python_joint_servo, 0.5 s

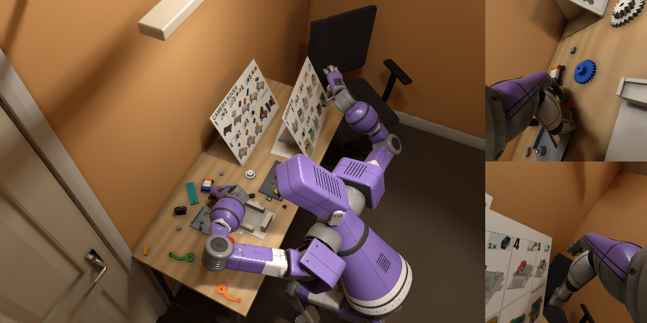R joints 17 71 57 120 26 -82 45, 447 -600 239, 42 -48 -77, 50 -58 64, 96, tips 15 -12 123, 21 106 124, 4 106 125, -13 107 122. L joints 144 36 -115 115 54 -64 60, 569 99 6, 14 29 -95, -91 42 0, 12, tips 18 -28 107, 17 -66 107, 6 -44 75, -10 -40 66. Torso joints 266. Base. Camera -19 699 1495, 34 -47 -82, -82 -57 -2
right.servo_j([0.300, 1.243, 0.990, 2.094, 0.461, -1.429, 0.790])
right.gripper.move(0.096)
right.move_thumb(0.015, -0.012, 0.123)
right.move_index(0.021, 0.106, 0.124)
right.move_middle(0.004, 0.106, 0.125)
right.move_ring(-0.013, 0.107, 0.122)
left.servo_j([2.519, 0.633, -2.011, 2.007, 0.942, -1.122, 1.049])
left.gripper.move(0.012)
left.move_thumb(0.018, -0.028, 0.107)
left.move_index(0.017, -0.066, 0.107)
left.move_middle(0.006, -0.044, 0.075)
left.move_ring(-0.010, -0.040, 0.066)
torso.move(0.266)
base.move(0.000, 0.000, 0.000)

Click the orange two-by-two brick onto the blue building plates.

left.servo_j([2.500, 0.632, -2.016, 2.004, 0.920, -1.118, 1.059])
left.move_middle(0.006, -0.043, 0.074)
